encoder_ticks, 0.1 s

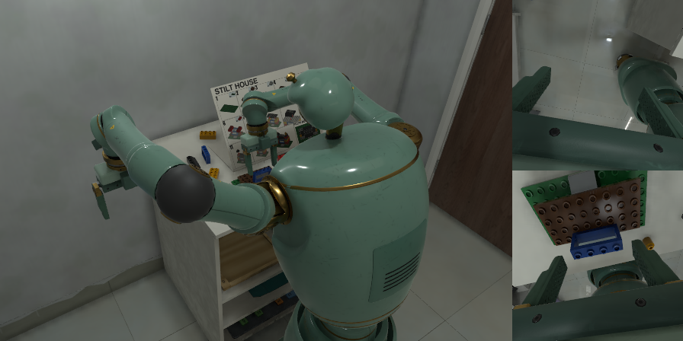R joints 115 14 -94 98 -103 106 53, 454 -4 87, -25 1 -97, -6 -100 0, 82. L joints 50 141 -27 120 164 -98 31, 327 467 254, 0 0 -100, 0 -100 0, 110. Torso joints 145. Base. Camera -440 650 926, 65 -46 -61, -56 -83 2
3361,2207,979,3162,872,3258,2646,82,2615,3652,1745,3410,3912,931,2396,110,145,0,0,2048

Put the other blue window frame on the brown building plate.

3389,2204,992,3154,890,3283,2633,86,2615,3651,1745,3410,3912,931,2396,110,145,0,0,2048
